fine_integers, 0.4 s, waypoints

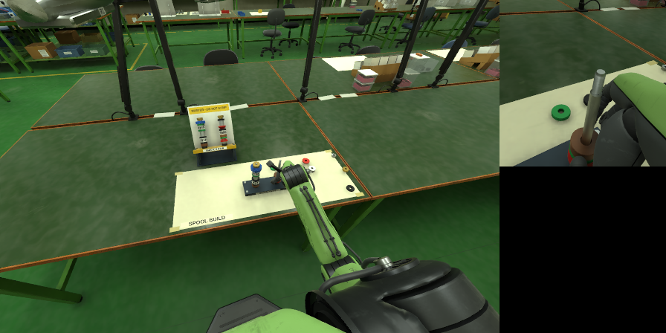R 555 -287 60, 36 26 -90, 59 -80 0, 24, tips 16 20 107, 18 73 108, 6 44 64, -10 42 57. Base. Head -18 48. Camera 125 -25 663, 64 -21 -74, -31 -95 0
55539,-28733,5956,-27820,-9159,-6478,2384,1621,1983,10713,1754,7307,10825,637,4428,6361,-998,4212,5659,0,0,0,-3157,8363

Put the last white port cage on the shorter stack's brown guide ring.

54162,-29877,7999,-28164,-8451,-6553,2560,1655,1824,10657,1673,7597,10812,637,4333,7284,-996,4008,6503,1,-1,0,-3135,8344
